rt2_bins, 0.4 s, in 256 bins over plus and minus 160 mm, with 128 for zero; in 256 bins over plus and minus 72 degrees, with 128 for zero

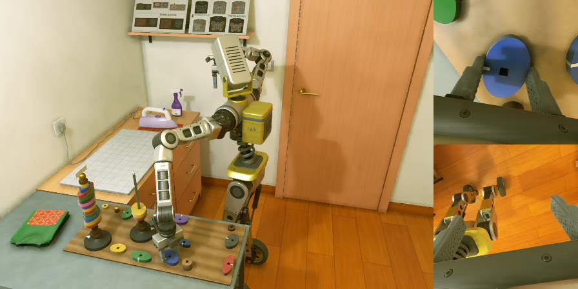R 273 -297 1256, 0 0 -100, 0 -100 0, 110. L 56 689 867, 0 0 -100, -46 -89 0, 54. Base. Camera -535 1504 1894, 37 -80 -47, -91 -41 -2

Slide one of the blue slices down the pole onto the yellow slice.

0 128 128 128 128 128 128 0 130 125 150 128 128 140 153 128 128 128
